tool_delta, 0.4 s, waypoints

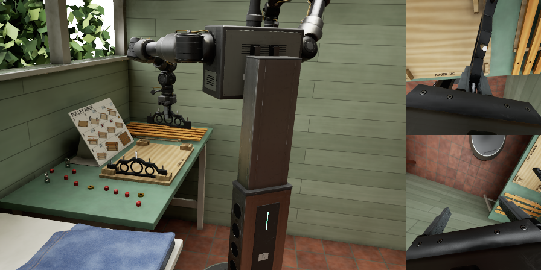R 356 79 1841, 0 100 0, -93 0 -36, 110. L -177 449 1774, 3 100 -2, 49 0 87, 16. Base. Camera 642, 1 30 96, 100 -3 0

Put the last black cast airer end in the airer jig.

R500500500 L543528588498497465484 B500500500
